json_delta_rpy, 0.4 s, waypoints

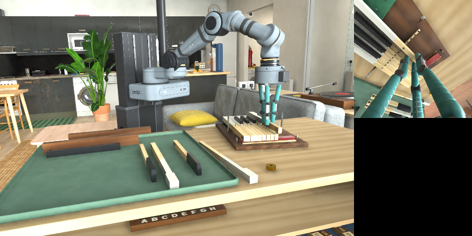R 697 5 75, 2 -2 -100, 66 75 0, 20. Base. Camera 1149 -894 303, -71 68 -21, 70 72 -4

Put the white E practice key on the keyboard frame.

{"arm": {"position": {"x": -1.2, "y": 1.1, "z": -5.6}, "rotation": {"roll": -0.8, "pitch": -0.8, "yaw": 0.3}, "grip": 0.08}}
